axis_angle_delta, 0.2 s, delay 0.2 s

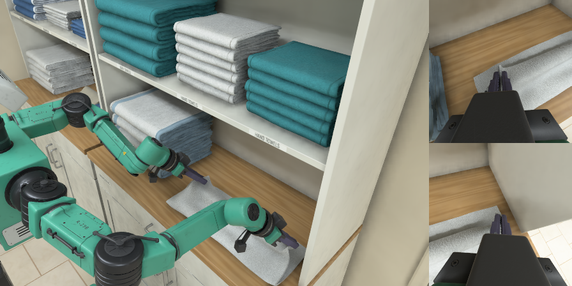R 547 -572 80, 62 -30 -73, -43 -90 0, 2. L 545 -204 86, 65 -27 -71, -37 -93 2, 6. Camera -37 -865 810, 58 60 -55, 72 -69 0

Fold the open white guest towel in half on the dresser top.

right position: 3.4 -0.1 -4.1; rotation: -0.68 -0.53 -0.51 0.4; gripper: 0.0
left position: 3.5 0.0 -3.3; rotation: -0.49 -0.58 -0.65 0.3; gripper: 0.7
